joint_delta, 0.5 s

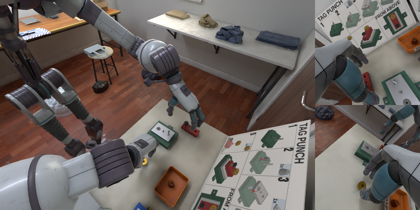R joints 69 48 -71 104 84 -55 -31, 617 -100 54, 0 0 -100, 22 97 0, 37, tips 22 29 153, 33 87 155, 9 87 155. L joints 50 31 -40 111 27 -83 34, 698 94 115, 2 -1 -100, -98 21 -2, 93, tips 22 -2 154, 30 -115 155, 6 -116 154. Torso joints 536. Base. Camera 750 -295 607, -26 62 -74, 91 42 3

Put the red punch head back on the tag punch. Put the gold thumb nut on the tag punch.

R498499499499499502497501t500500500i500500500m500500500 L493512502413510591452504t500503499i500499500m499499500 B500500500
